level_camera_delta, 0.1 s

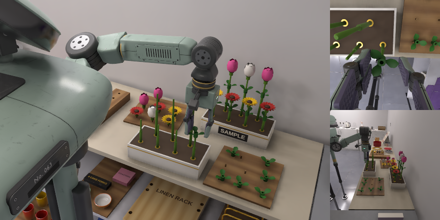R 125 628 853, 0 100 0, 91 0 -41, 44. Base. Camera 799, 2 55 83, 100 -4 0

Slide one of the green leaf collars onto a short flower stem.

R500512500500500500495
